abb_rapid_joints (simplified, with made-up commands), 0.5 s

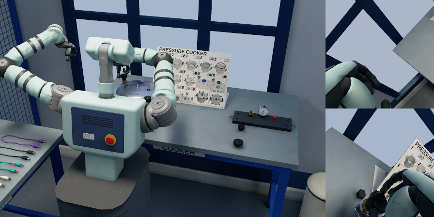R joints 121 17 -76 79 119 -128 155, 506 108 1030, 0 0 -100, 91 -41 0, 19, tips 15 18 91, 15 61 92, 5 38 52. L joints 90 110 -51 115 123 -88 60, 464 379 1115, 0 0 -100, -100 0 0, 18, tips 14 -18 91, 14 -60 92, 5 -37 63. Torso joints 180. Base. Camera -1153 -607 1924, 82 25 -52, 28 -96 -1
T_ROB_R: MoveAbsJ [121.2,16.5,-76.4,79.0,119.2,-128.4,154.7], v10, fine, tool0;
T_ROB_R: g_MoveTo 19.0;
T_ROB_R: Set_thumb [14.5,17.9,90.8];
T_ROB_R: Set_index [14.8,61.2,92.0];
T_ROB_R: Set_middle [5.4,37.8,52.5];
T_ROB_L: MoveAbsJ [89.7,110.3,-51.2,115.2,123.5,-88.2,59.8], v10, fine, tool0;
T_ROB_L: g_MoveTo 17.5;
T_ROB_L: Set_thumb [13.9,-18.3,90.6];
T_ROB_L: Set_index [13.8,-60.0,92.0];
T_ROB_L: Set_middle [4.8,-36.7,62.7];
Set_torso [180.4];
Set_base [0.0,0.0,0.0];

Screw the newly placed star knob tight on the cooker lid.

T_ROB_R: MoveAbsJ [129.4,10.9,-87.3,67.0,135.4,-130.8,169.3], v100, fine, tool0;
T_ROB_R: g_MoveTo 22.9;
T_ROB_R: Set_thumb [14.0,15.6,90.8];
T_ROB_R: Set_index [14.4,63.6,91.6];
T_ROB_R: Set_middle [5.4,37.8,52.4];
T_ROB_L: MoveAbsJ [89.6,110.0,-51.2,115.4,123.2,-88.2,60.1], v10, fine, tool0;
T_ROB_L: Set_thumb [13.1,-18.0,90.6];
T_ROB_L: Set_index [13.6,-59.9,92.0];
T_ROB_L: Set_middle [4.8,-36.5,62.3];
Set_torso [181.3];
Set_base [0.0,0.1,0.0];
